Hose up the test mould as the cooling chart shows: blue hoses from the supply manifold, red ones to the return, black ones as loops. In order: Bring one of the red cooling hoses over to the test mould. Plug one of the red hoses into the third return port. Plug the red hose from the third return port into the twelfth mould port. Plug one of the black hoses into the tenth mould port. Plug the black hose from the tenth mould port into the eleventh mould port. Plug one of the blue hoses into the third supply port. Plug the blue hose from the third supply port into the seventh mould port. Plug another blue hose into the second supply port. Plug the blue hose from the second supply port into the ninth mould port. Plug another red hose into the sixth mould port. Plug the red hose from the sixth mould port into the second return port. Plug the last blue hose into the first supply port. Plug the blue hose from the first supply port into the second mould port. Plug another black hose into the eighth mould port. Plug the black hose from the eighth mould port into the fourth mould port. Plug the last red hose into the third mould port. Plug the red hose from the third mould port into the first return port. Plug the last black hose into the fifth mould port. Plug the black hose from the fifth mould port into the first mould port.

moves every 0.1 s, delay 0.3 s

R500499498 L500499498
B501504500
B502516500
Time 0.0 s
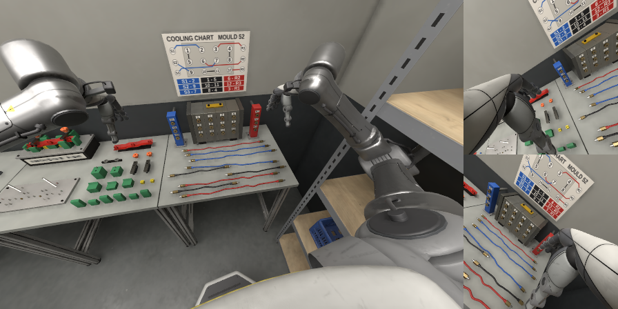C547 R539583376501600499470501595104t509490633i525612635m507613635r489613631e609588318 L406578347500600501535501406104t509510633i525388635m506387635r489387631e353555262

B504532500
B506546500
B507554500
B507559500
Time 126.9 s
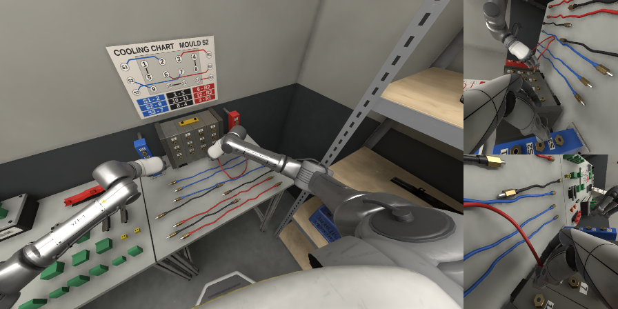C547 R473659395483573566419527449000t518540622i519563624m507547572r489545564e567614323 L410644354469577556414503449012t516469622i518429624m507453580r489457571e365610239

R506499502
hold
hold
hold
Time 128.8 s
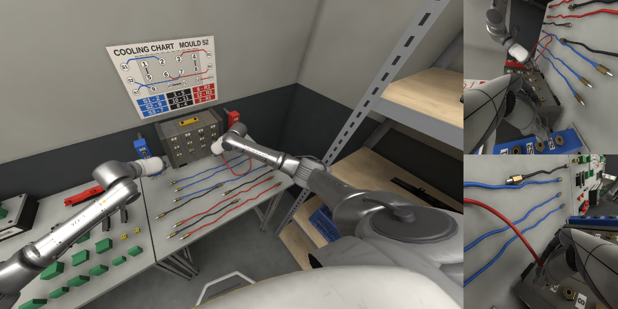C547 R477660402492571569417533456000t518540622i519563624m507547572r489545564e565612325 L410644354469577556414503449012t516469622i518429624m507453580r489457571e365610239

hold
R500498500
R500498501
R499498501
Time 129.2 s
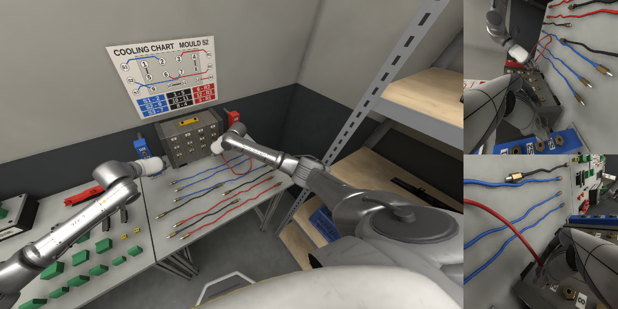C547 R476660403492571569417533456000t518540622i519563624m507547572r489545564e565612326 L410644354469577556414503449012t516469622i518429624m507453580r489457571e365610239

R499499501
R499499501t500504499i500495498
R500499499t500505499i501494498m500500499
Rt500506498i501494497m500501498r500500498
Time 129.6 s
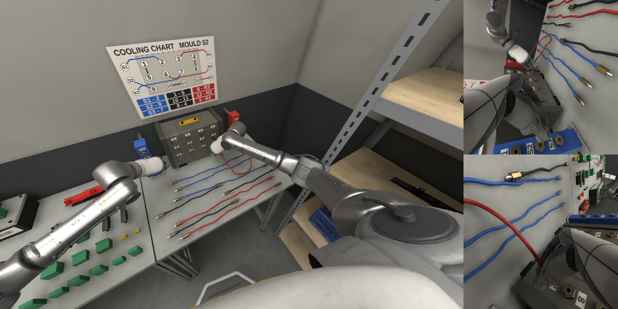C547 R476660404492571569417533456000t518540622i519563624m507547572r489545564e564611326 L410644354469577556414503449012t516469622i518429624m507453580r489457571e365610239

Rt500506498m500501497r500501498
Ri501493497r500501498
Rm500500498r500501498
hold
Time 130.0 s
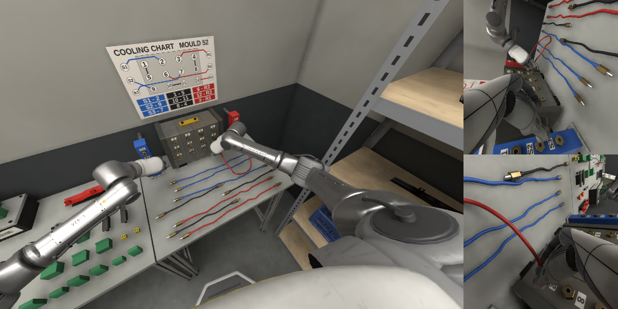C547 R476660404492571569417533456000t518540622i519563624m507548571r489545563e564611326 L410644354469577556414503449012t516469622i518429624m507453580r489457571e365610239

Rt500505498i501494497
R500499500t501509497i502491496
Rt501511496i502489495
R499498501t501512495i502488494
R499499502t501514494i502485492
R499499503t502517493i504483491
R499499503t502519492i504481490
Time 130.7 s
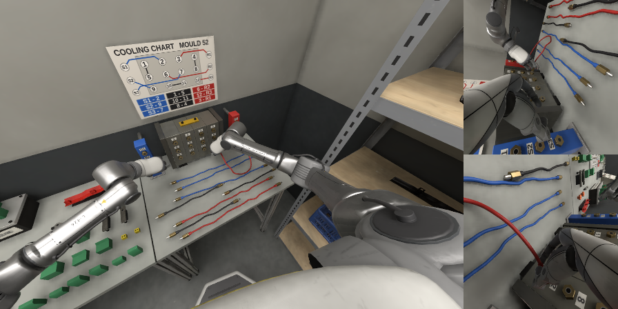C547 R476660404492571569417533456000t518541622i519563624m507548568r489547560e564611326 L410644354469577556414503449012t516469622i518429624m507453580r489457571e365610239

R498499502t502521491i504480489
R498499502500500500500t503523489i505478487
R498499502t503523489
R498499502t503523490
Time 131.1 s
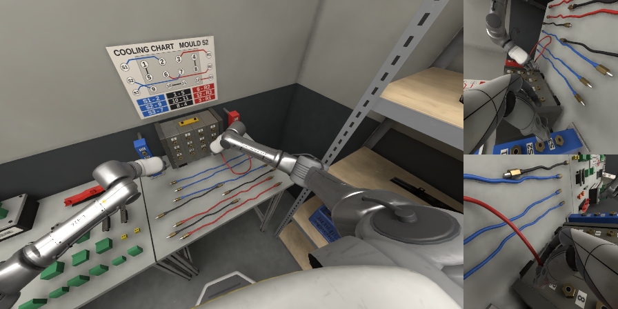C547 R475660405492572569417533456000t518541622i519562623m507548568r489547560e563611327 L410644355469577556414503449012t516469622i518429624m507453580r489457571e364610239

R497499503500500500500t503523489
R497498504t503523489
R497498505t503523489
R496498505t503523490
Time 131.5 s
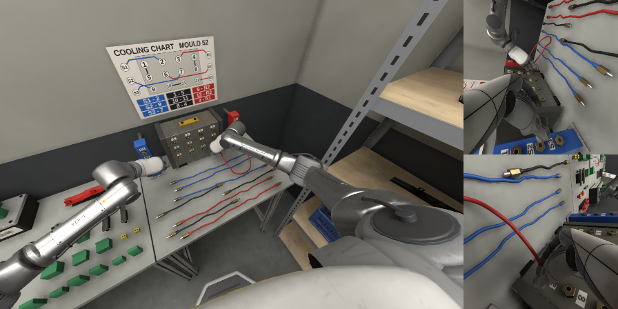C547 R475660405492572569417533456000t518541621i519562623m507548568r489547560e562611327 L410644355469577556414503449012t516469622i518429624m507453580r489457571e364610240

R496498506t503523490
R495498506t503523490
R496498505t503523490
R496498505t503523490
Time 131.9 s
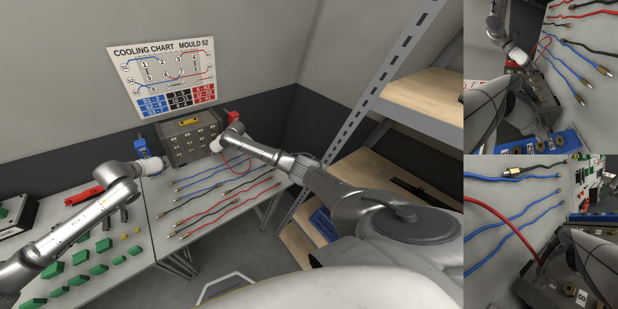C547 R475660406492572569417533456000t518541621i519562623m507548568r489547560e561610328 L410644355469577556414503449012t516469622i518429624m507453580r489457571e364610240

Rt503523490
R495498506t503523490
R495498507t503523490
R494498507t502523490
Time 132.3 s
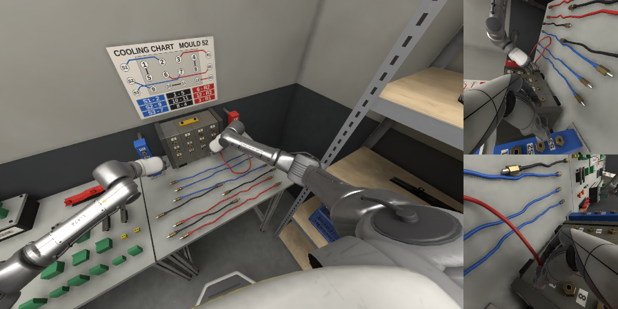C547 R474660407492572569417533456000t518541621i519562623m507548568r489547560e560610328 L410644355469577556414503449012t516469622i518429624m507453580r489457571e364610240

R494498508t502523490
Rt502523490
R499500500500500500500t502523490
Rt502523490
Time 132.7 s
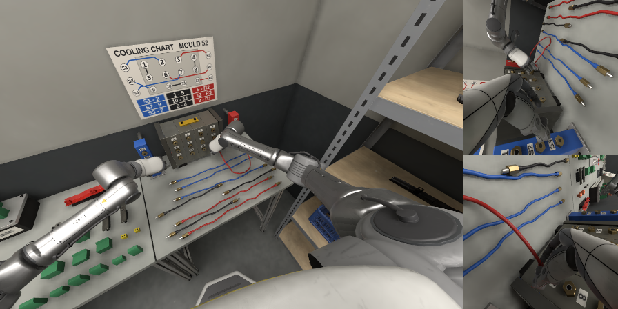C547 R474660407492572569417534456000t518541621i519562622m507548568r489547560e559610329 L409644355469577556414503449012t516469622i518429624m507453580r489457571e364610241

Rt503523490
Rt502523490
R498499501t503523490
Rt503523490
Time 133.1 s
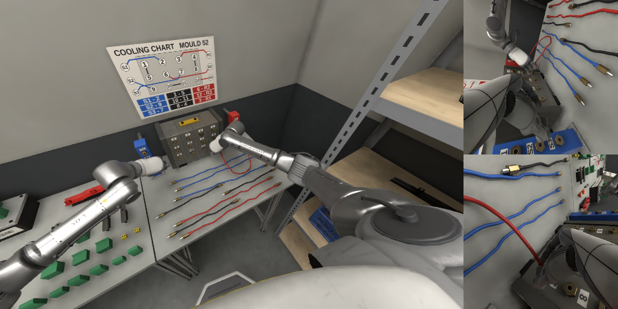C547 R475660406493572569417534456000t518541621i519562623m507548568r489547560e561610328 L410644355469577556414503449012t516469622i518429624m507453580r489457571e365610240

Rt503523490
Rt503523490
R499499500t503523490
R500499499t503523490
Rt503523490
R500500498t503523489
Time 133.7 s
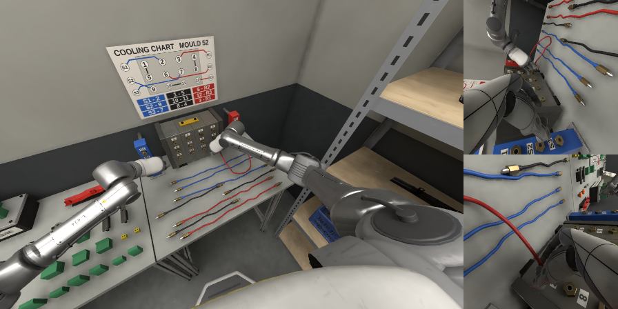C547 R474660406493572569417534456000t518541621i519562623m507548568r489547560e561610328 L410644355469577556414503449012t516469622i518429624m507453580r489457571e364610240

R501500497t503523489
Rt503523489
R502499497t503523489
R502499496t503523489
Rt503523489
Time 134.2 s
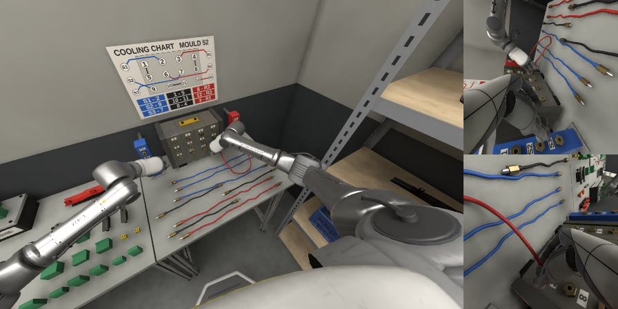C547 R475660406492572569417534456000t518541622i519562623m507548568r489547560e561610327 L410644354469577556414503449012t516469622i518429624m507453580r489457571e365610239

Rt503523489
Rt503523489
Rt503523489
Rt503523489
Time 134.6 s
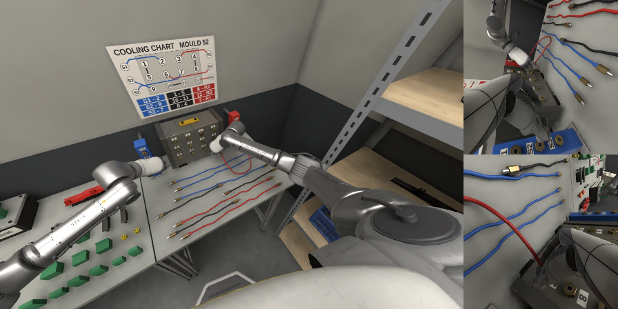C547 R475660405492572569417533456000t518541622i519562623m507548568r489547560e562610327 L410644354469577556414503449012t516469622i518429624m507453580r489457571e365610239

Rt503523489
Rt503523489
R502500497t503523489
R501500498t502518492i504483490m500500502r500499502
R501500499t500504497i501495496m500499506r500499506
Rt498492500i499506500m500498509r500496508
R501499499t498490500i499508500m500499506r500497508
Rt498490501i499508501r500499506
Rt499495501i499504501m500500502
Rt500499500m500500504
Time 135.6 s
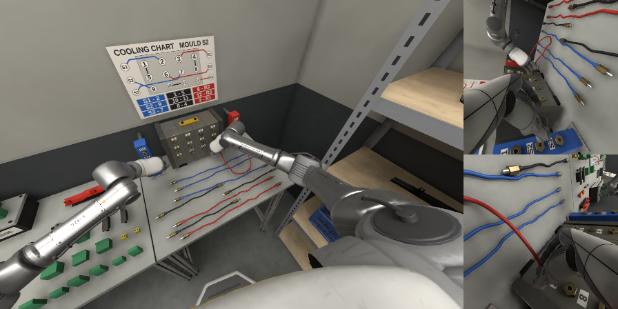C547 R475660406492572569417533456000t518539621i519564623m507547574r489545566e562610327 L410644354469577556414503449012t516469622i518429624m507453580r489457571e365610239

Ri500499500
Rt500501500
hold
Li500501500
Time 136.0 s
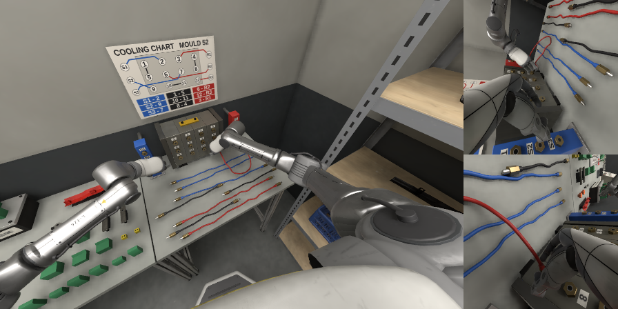C547 R475660406492572569417534456012t516531622i518571624m507546578r489543571e562610327 L410644354469577556414503449012t516469622i518429624m507453580r489457571e365610239

R501495494500501500500 L501500496500497500500
R503489489500502500500 L502502493500493500500
R506484484500504501500 L504503489500488500500
R510481482500507502500 L505504486500485501500
R512483481500510502500 L506505485500483501500
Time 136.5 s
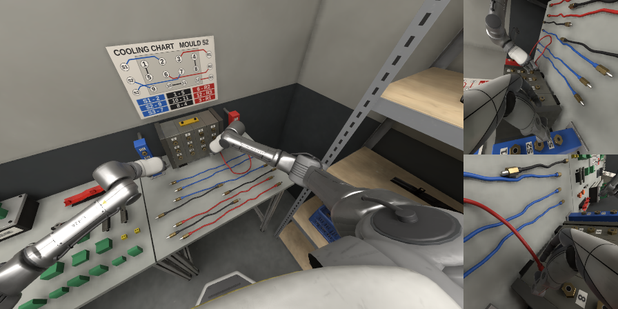C547 R475659405493572569417534456011t517531622i518570624m507546580r489544572e562610327 L410644353468577555416503446012t516469622i518430624m507453580r489457571e365611239

R513485483500513503500 L505505485501482501500
R514487485500515503500 L504506485500482501500
R514489486499515503500 L503506485500482501500
R513489486500515503500 L503506485500482500500
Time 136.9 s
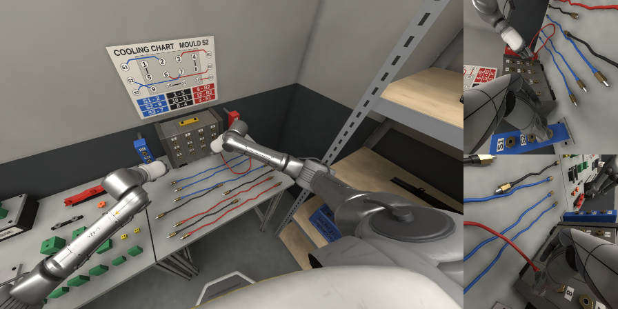C547 R479652398499572569411531466011t517531622i518570624m507546580r489544572e568613324 L411646348457577547429503430012t516469622i518430624m507453580r489457571e372620236

R513490486500515503500 L503506485501482500500
R511492488500516503500 L504505486500482501500
R509495490501515503500 L504506486500482501500
R507498491502515503500 L504506486500482501500
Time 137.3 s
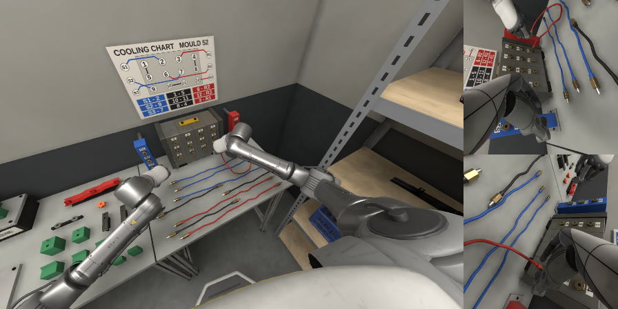C547 R485648392510573568405527485011t517531622i518570624m507546580r489544572e572618318 L412649342447577535448503414012t516469622i518430624m507453580r489457571e383630233

R507500492502515503500 L504506485500482501500
R506501493502515504500 L504506485500482501500
R506502493502515504500 L504507486500482501500
R506503493502515503500 L504508487500482501500
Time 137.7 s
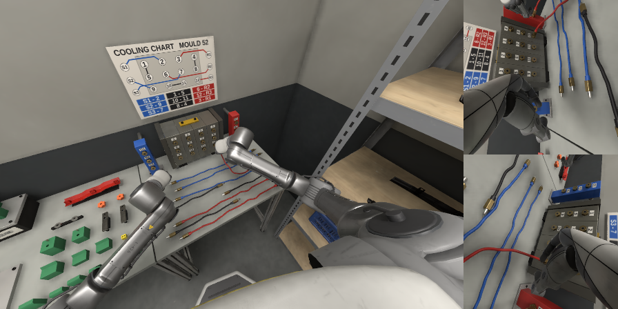C547 R489646389521573565403522507011t517531622i518570624m507546580r489544572e572624312 L413652336440577521471503404012t516469622i518430624m507453580r489457571e394637232

R506503493502515503500 L505510488500482501500
R506503493502515503500 L505511488500483501500
R505502493502515504500 L504512489500483501500
R505501493502515503500 L504512488500483501500
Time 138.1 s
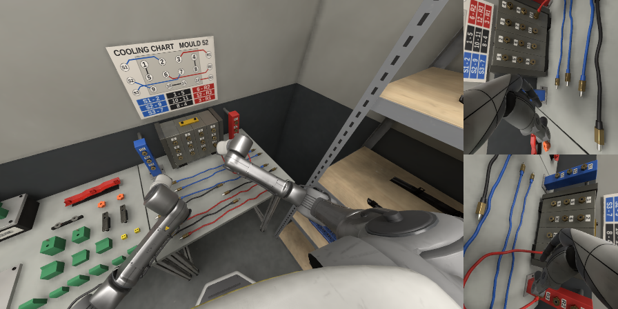C547 R491647387530573561405516528011t517531622i518570624m507546580r489544572e569630305 L415655331436577505496503400012t516469622i518430624m507453580r489457571e405642232

R505501494502515503500 L505512488500482501500
R506502494502516503500 L505513488501482501500
R506502494502515504500 L504513488501483500500e519502505
R506501494502515504500 L504514488500484500500
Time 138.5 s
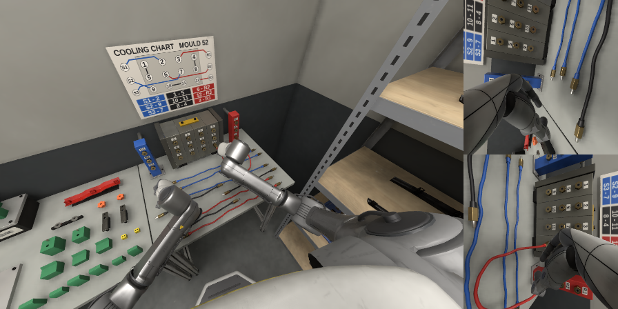C547 R494648384539574555413510548011t517531622i518570624m507546580r489544572e564635299 L416660326437577490520504402012t516469622i518430624m507453580r489457571e415645233

R506501494502515503500 L504515489500484500500
R505502494502514503500 L503517490500487501500
R504501495502512502500 L501518493500491501500
R503500496502509501500 L501516495500495500500
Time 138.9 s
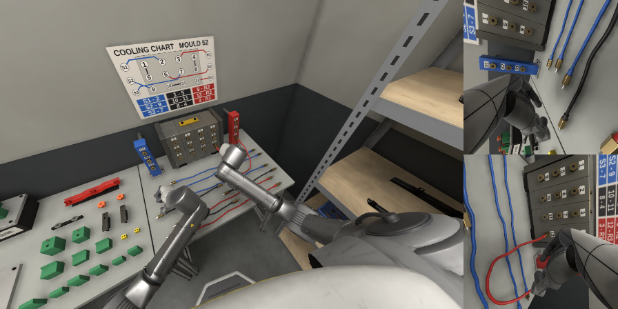C547 R496649382545575548425504566011t517531622i518570624m507546580r489544572e558639294 L419666321441577475543504410012t516469622i518430624m507453580r489457571e423646234

R502500496501506501500 L500513496500497500500
R502500497501504501500 L500508498
hold
hold
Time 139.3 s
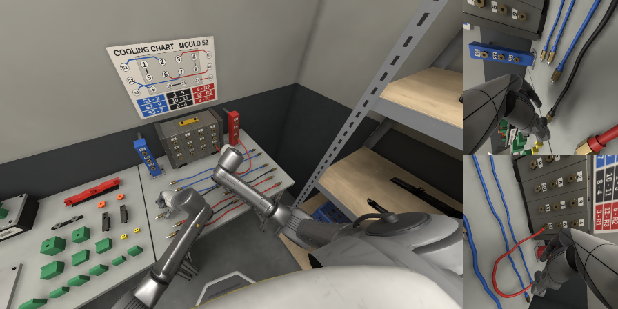C547 R498650381550576542436500577011t517531622i518570624m507546580r489544572e554641290 L419673318444576468554505416012t516469622i518430624m507453580r489457571e429647233

hold
hold
hold
R499499499
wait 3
L500500499
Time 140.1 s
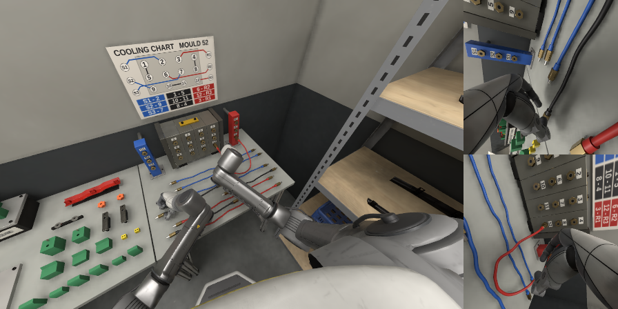C547 R499650380551576541438499578011t517531622i518570624m507546580r489544572e553641289 L419675318444576468554505416012t516469622i518430624m507453580r489457571e429647233

L500502499
L501504499
L501504499
L501504499
L500504500
L500504500
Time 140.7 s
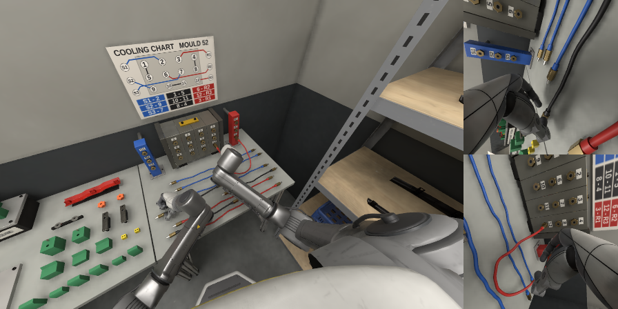C547 R498650380551576541438499578011t517531622i518570624m507546580r489544572e553641289 L419676318444576468554505416012t516469622i518430624m507453580r489457571e429647233

L500503500
L500502499
L500502499
hold
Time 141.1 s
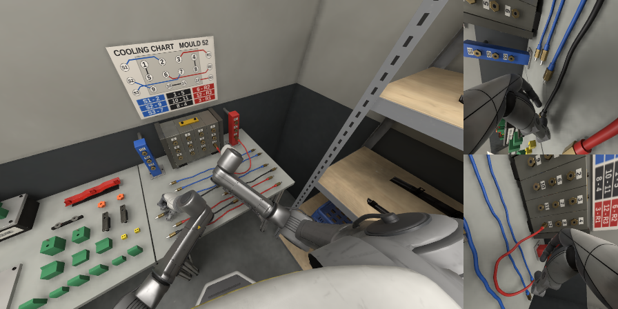C547 R498650380551576541438499578011t517531622i518570624m507546580r489544572e553641289 L420678318444576468554505416012t516469622i518430624m507453580r489457571e430647233

L501502499
L501502499
L500499499
L500499499t500499500
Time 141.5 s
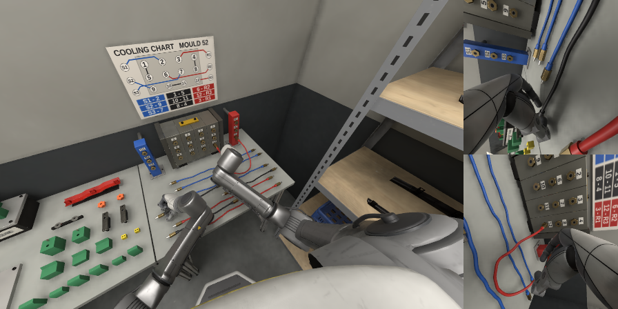C547 R498650380551576541438499578011t517531622i518570624m507546580r489544572e553641289 L420679319444576468554505416012t516469622i518430624m507453580r489457571e430647233

hold
hold
hold
hold
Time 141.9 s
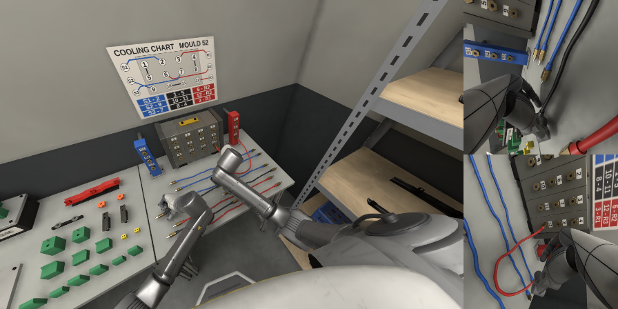C547 R498651380551576541438499578011t517531622i518570624m507546580r489544572e553641289 L420679319444576468554505416011t516469622i518430624m507453580r489457571e430647233

Lt500499500i500501500
Lt501496500i501505500
Lt501495500
Lt501495500i501506500
Lt501495500i500506500
Lt501495500i500506500
Lt501495500i501506500
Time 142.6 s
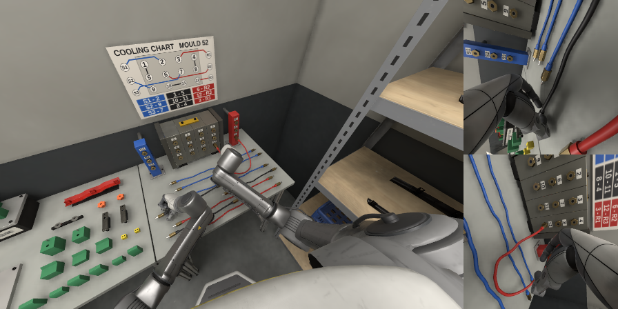C547 R498650380551576541438499578011t517531622i518570624m507546580r489544572e553641289 L420679319444576468554505416006t517465622i519433624m507453580r489457571e430647233

Lt500499500i500502499
Lt500496498i501506497m500500499r500500499
Lt501492496i502510494m500500497r500500497
L500500499t501489495i502511494m500500496
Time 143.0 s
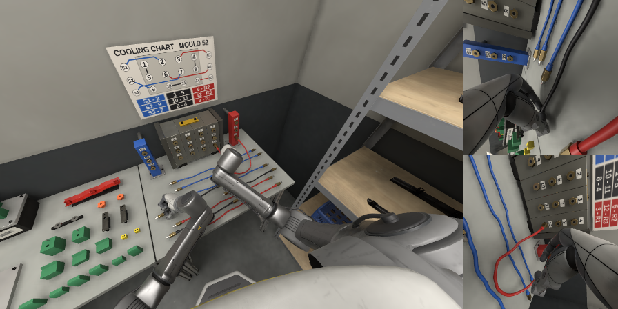C547 R498650380551576541438499578011t517531622i518570624m507546580r489544572e553641289 L420679319444576468554505416000t518461623i519437625m507453580r489457571e430647233

Lt501489496i502511495r500500497
Lt501489496m500500497r500500497
Lt501490497i502510496m500500497r500500497
Lt501489496i502511495m500500497r500500497
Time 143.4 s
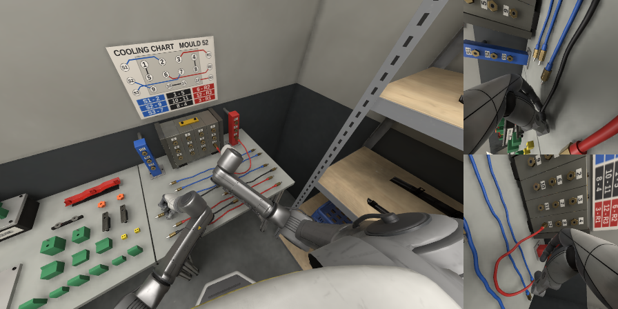C547 R498650380551576541438499578011t517531622i518570624m507546580r489544572e553641289 L420679319444576468554505416000t518460622i519438623m507453577r489457569e430647233

Lt501489496m500500497r500499497
Lt501489496m500500497r500499497
Lt501489496m500500497r500499497
hold
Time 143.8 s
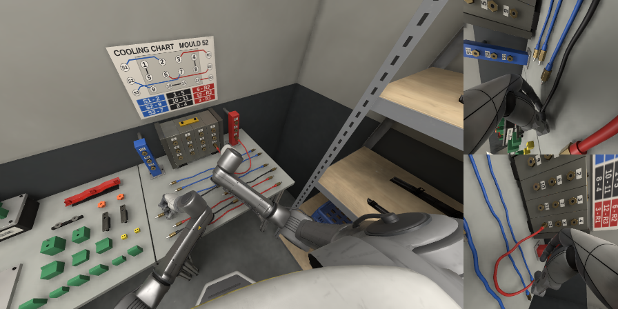C547 R498650380551576541438499578011t517531622i518570624m507546580r489544572e553641289 L420679319444576468554505416000t518460622i519438624m507453573r489457565e430647233

Lt501489496m500499498r500499498
L499497498501501500500
L498493496500502500500
L497489495500505500500t501491497i502509496m500499499r500499500
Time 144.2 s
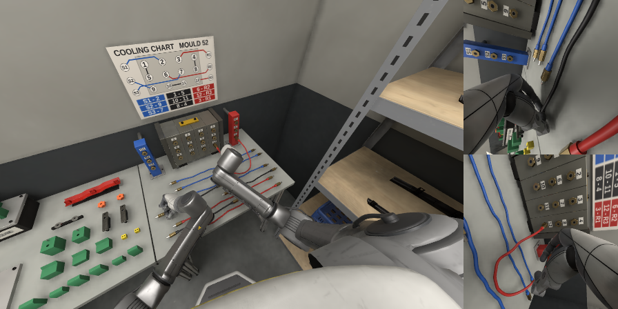C547 R498650380551576541438499578011t517531622i518570624m507546580r489544572e553641289 L420679319444576468554505416000t518460622i519438624m507453569r489455561e430647233

L497488494500508499500t500494498i501506497
L497489492500510499500i501505498
L497492489499513500500m500500501r500500501
L497494489499514500500i501506497
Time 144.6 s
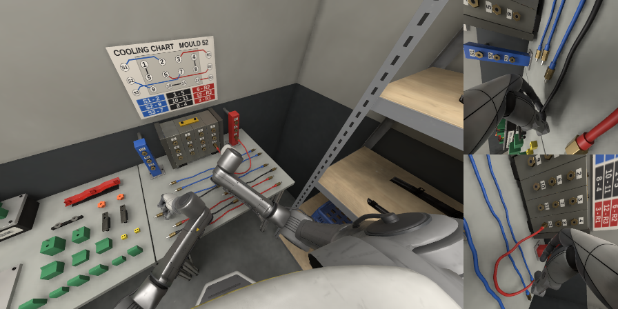C547 R498650380550576541438499578011t517531622i518570624m507546580r489544572e553641289 L419676318442577471550505414000t518460622i519438624m507452568r489454560e428648231

L497494490500515500500
L497495490500515500500
L497495490500515500500t501493498i501507497
L497495491499514499500t501492497i502508496m500500499r500500499
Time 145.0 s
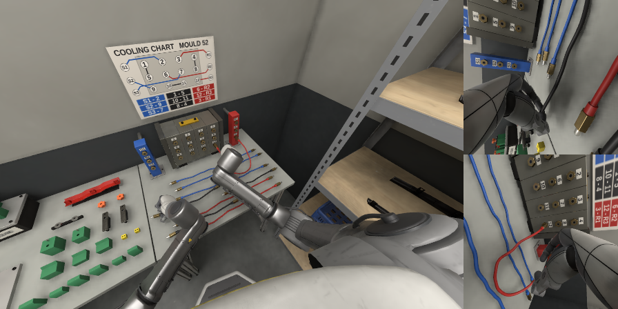C547 R499650380551576541438499578011t517531622i518570624m507546580r489544572e553641289 L418673314439577481534504406000t518460622i519438624m507451569r489454561e422648224

L497495494499515499500t500493498i501507497e474494486
L497495497500515500500t501492497i502508496
L497495499500515500500t501491497i501509496
L498496501500515499500t501491497
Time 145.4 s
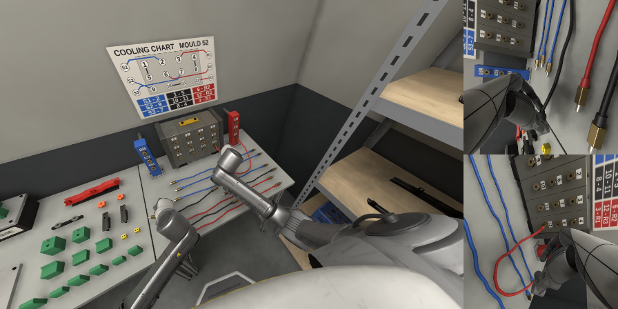C547 R499650380551576541438499578011t517531622i518570624m507546580r489544572e553641290 L417671311436577494513503401000t518460622i519438624m507451568r489454561e413647215

L498496502500515499500t501491497
L498495502500515500500t501490496i502510495
L498495502501515500500t501489495i502512494
L498495502501515500500t501488495e471485496
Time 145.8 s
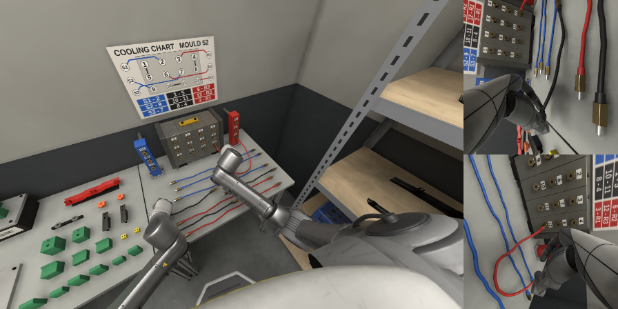C547 R499650380551576541438499578011t517531622i518570624m507546580r489544572e553641290 L415669312437577508491503400000t518460623i519438624m507451568r489454560e403644210

L497496502500515500500t501488495
L497495502500515499500t501488495
L497495503500515499500t501488495
L498495503500514500500t501488495
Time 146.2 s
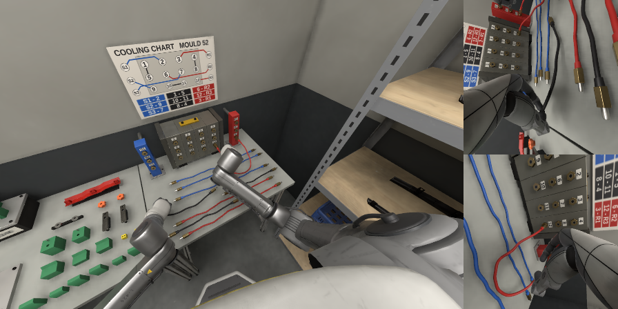C547 R499650380551576541438499578011t517531622i518570624m507546580r489544572e553641290 L414668313439577522470503405000t518460622i519439624m507451568r489454560e393639208

L498496502500512500500t501488495
L499497501500510499500t501488495
L499497501500507499500t501488495
L499498500500504500500t501491497i502509496r500499500
